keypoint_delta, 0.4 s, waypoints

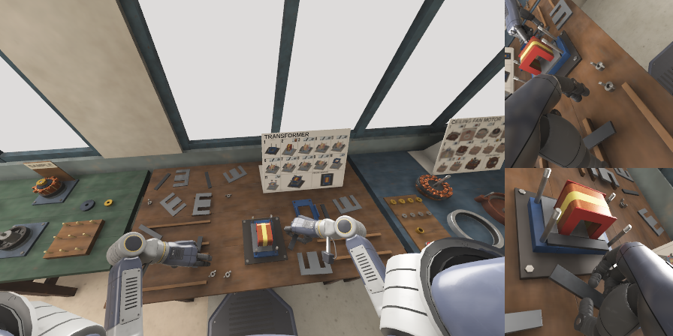R 172 706 232, -10 100 -3, -86 -7 50, 7, tips 18 32 106, 18 62 108, 6 45 63, -10 42 56, -22 42 51. L -218 683 139, 0 99 12, -100 0 -2, 96, tips 15 12 123, 23 -106 124, 6 -106 125, -10 -40 66, -21 -39 60. Base. Camera 1539, 0 76 65, 100 0 0

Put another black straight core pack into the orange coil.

R617499458518500520525503495t501504497i501495498m500500500r500500500l500500500 L500500500505500500496500500t500500500i499500501m500500500r500500500l500500500 B500500500
